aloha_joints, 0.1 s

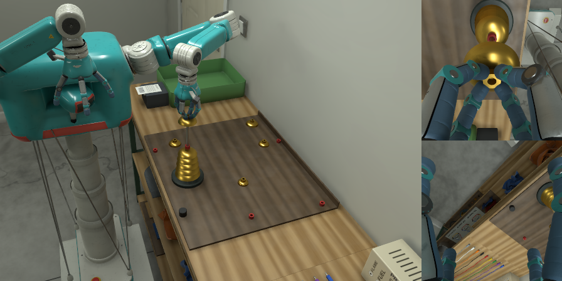R joints 113 16 -50 74 106 -115 0, 352 51 453, 0 0 -100, 0 100 0, 126, tips 0 -73 123, 72 0 123, 0 72 123, -72 0 123. L joints 82 107 -66 138 -67 88 6, 278 369 294, 0 0 -100, 72 -69 0, 12, tips 0 13 123, 13 0 123, 0 -13 123, -13 0 123. Torso joints 534. Base. Camera 1325 52 998, -75 29 -60, 34 94 3
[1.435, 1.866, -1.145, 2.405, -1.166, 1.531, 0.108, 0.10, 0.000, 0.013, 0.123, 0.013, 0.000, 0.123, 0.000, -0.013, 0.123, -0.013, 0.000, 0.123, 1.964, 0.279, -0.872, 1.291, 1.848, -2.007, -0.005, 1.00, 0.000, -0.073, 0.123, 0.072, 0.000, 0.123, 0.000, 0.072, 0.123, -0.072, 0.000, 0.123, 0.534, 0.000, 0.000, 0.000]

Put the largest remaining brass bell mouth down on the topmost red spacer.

[1.421, 1.867, -1.152, 2.412, -1.182, 1.515, 0.109, 0.00, 0.000, 0.004, 0.118, 0.001, 0.000, 0.116, 0.000, -0.001, 0.116, 0.000, 0.000, 0.116, 1.964, 0.279, -0.872, 1.292, 1.848, -2.007, -0.005, 1.00, 0.000, -0.073, 0.123, 0.072, 0.000, 0.123, 0.000, 0.072, 0.123, -0.072, 0.000, 0.123, 0.534, 0.000, 0.000, 0.000]
